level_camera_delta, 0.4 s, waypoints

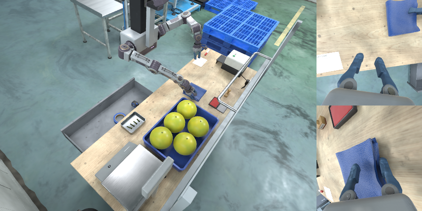R 394 1140 1022, 60 80 8, -53 46 -71, 45. L 425 972 1333, 18 94 -30, -86 0 -51, 27. Base. Camera 2069, 6 79 62, 100 -7 0

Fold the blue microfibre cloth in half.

R504501506501500499455 L500500501 B500500500
